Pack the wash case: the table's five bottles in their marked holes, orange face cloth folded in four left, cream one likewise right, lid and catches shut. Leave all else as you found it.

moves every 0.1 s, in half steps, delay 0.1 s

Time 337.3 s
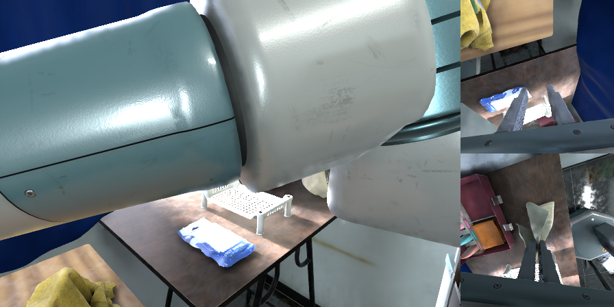C516 R586552508483598494537501407006e668475465 L422568400525579556431474568039e422523280

R497472493
hold
hold
hold
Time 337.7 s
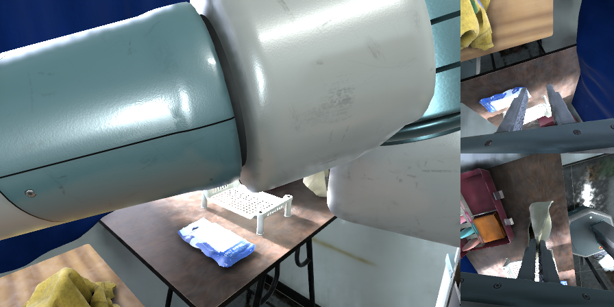C516 R586547507481598492540500408006e669475464 L422568401525579556431474568039e422523280

hold
hold
hold
hold
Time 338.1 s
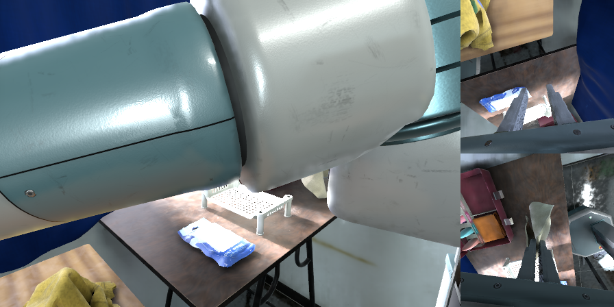C516 R586547507481598492540500408006e669475464 L422568401525579556431474568039e422523280

hold
hold
hold
hold
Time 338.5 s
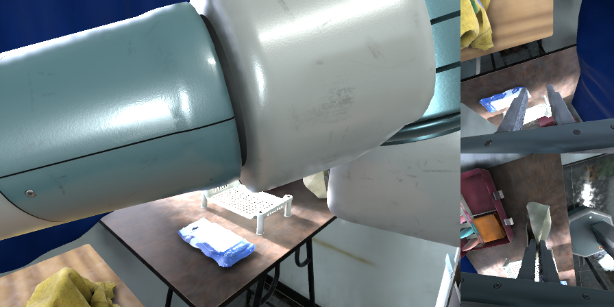C516 R586547507481598492540500408006e669475464 L422568401525579556431474568039e422523280

hold
R501496497
hold
hold
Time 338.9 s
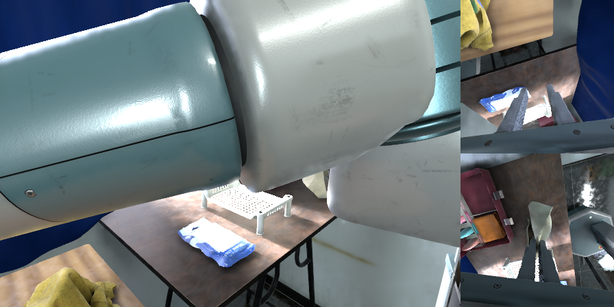C516 R586547507481598492540500408006e669475464 L422568401525579556431474568039e422523280

hold
hold
hold
hold
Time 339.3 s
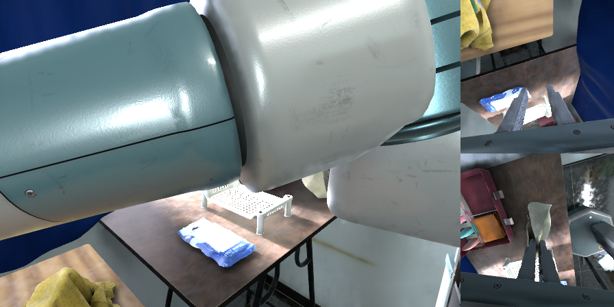C516 R586547507481598492540500408006e669475464 L422568400525579556431474568039e422523280

hold
hold
hold
hold
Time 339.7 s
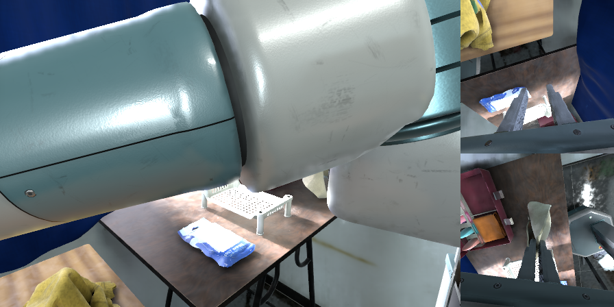C516 R586547507481598492540500408006e669475464 L422568401525579556431474568039e422523280

hold
hold
hold
hold
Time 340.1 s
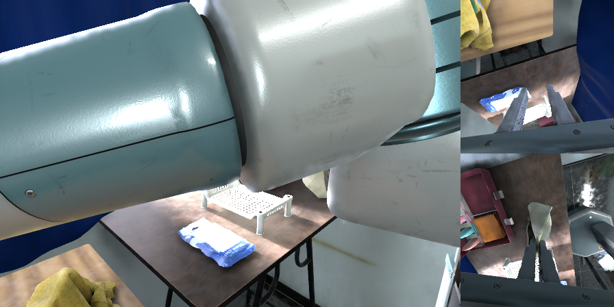C516 R586547507481598492540500408006e669475464 L422568401525579556431474568039e422523280

hold
hold
hold
hold
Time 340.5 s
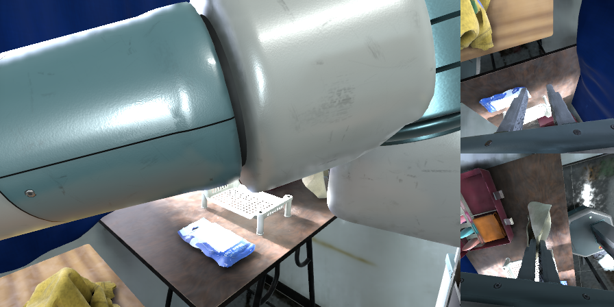C516 R586547507481598492540500408006e669475464 L422568401525579556431474568039e422523280

hold
hold
hold
hold
hold
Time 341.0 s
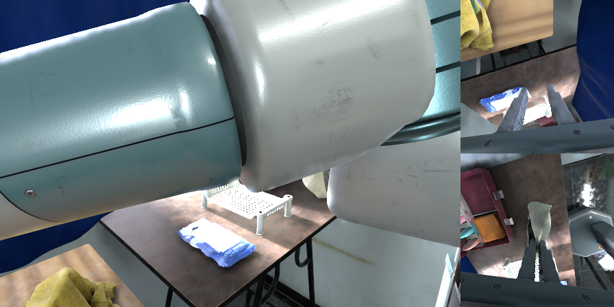C516 R586547507481598492540500408006e669475464 L422568401525579556431474568039e422523280

hold
hold
hold
hold
